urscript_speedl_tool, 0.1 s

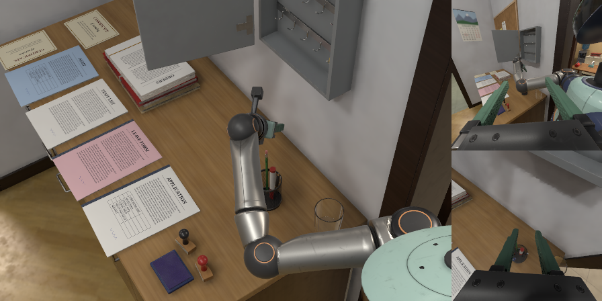R 57 1087 1024, 32 67 67, 92 -5 -39, 36. L 26 858 336, 10 7 99, 99 -5 -9, 80. Camera 2206, -4 75 66, 100 6 0

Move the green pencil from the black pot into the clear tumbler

speedl(in_tool([-0.140, -0.053, 0.117, 0.52, -0.07, -0.37]), a=5) # right
rq_move(140) # right
speedl(in_tool([0.000, 0.000, 0.000, 0.00, 0.00, 0.00]), a=5) # left
rq_move(0) # left
